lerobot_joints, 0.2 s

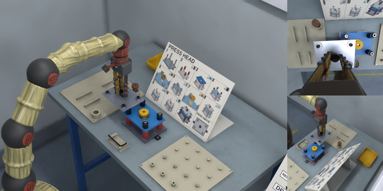R joints 0 12 19 75 0 74 11, 642 -1 158, -1 0 -100, -21 -98 0, 30. Torso joints 49. Base. Camera -514 -1050 1470, 59 47 -65, 62 -79 -1
{"j1.pos": 0.3, "j2.pos": 12.3, "j3.pos": 18.6, "j4.pos": 74.8, "j5.pos": 0.3, "j6.pos": 74.3, "j7.pos": 11.5, "grip.pos": 23, "t1.pos": 49.3, "forward.pos": 0.0, "left.pos": 0.0, "turn_left.pos": 0.0}

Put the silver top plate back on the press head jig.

{"j1.pos": 4.1, "j2.pos": 13.0, "j3.pos": 18.4, "j4.pos": 74.0, "j5.pos": -0.1, "j6.pos": 74.5, "j7.pos": 7.9, "grip.pos": 0, "t1.pos": 49.5, "forward.pos": -0.2, "left.pos": -0.2, "turn_left.pos": 0.0}
